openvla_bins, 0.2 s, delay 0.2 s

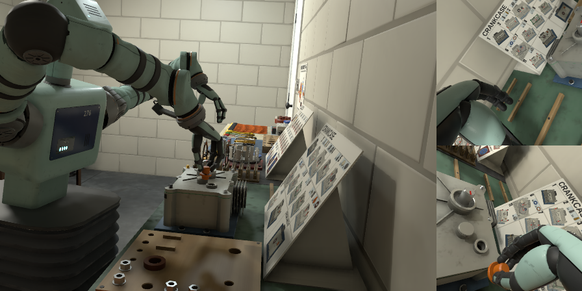R -29 48 898, -7 98 18, 84 -4 55, 10, tips 13 28 105, 20 50 105, 6 52 106. L -30 -90 1294, -6 98 18, -89 -13 44, 66, tips 13 0 105, 20 -79 106, 5 -78 105. Camera 1241, 6 -98 -18

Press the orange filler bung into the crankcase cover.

130 133 139 128 128 128 0 128 128 128 128 128 128 128 128 128 128 128 128 128 128 128 210 128 128 128 128 128 128 128 128 128
